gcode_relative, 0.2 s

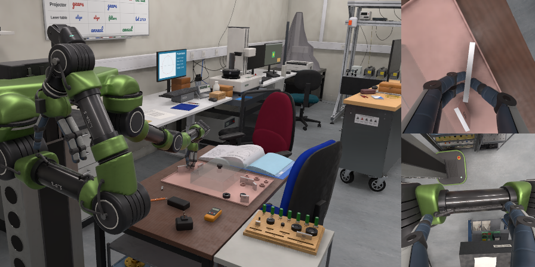R 252 -228 1261, 0 0 -100, 100 0 0, 126, tips 0 -75 146, 12 74 147, -12 74 147. L -19 890 782, -4 -22 -97, -82 57 -9, 3, tips 0 10 144, 12 -10 147, -12 -10 146. Base. Camera 978 -837 1586, -45 84 -29, 88 48 3

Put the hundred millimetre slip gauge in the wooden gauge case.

T2 G91 G1 X-0.9 Y0.1 Z9.1 A0.0 B0.0 C0.0 S0.0
